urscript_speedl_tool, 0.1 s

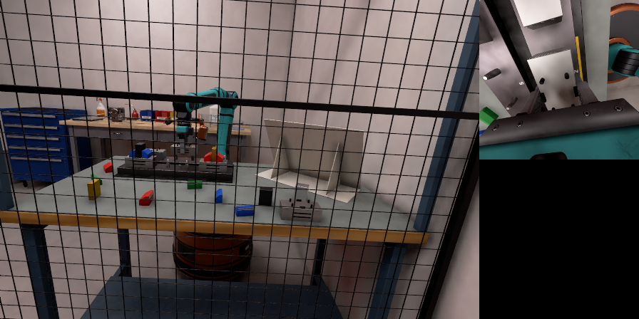R -261 260 1131, 1 100 0, 0 0 100, 56. Base. Camera 346, 1 25 97, 100 -6 0

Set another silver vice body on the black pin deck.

speedl(in_tool([0.002, -0.001, 0.069, 0.00, 0.00, 0.00]), a=5)
rq_move(149)
set_base([0.000, 0.000, 0.00])
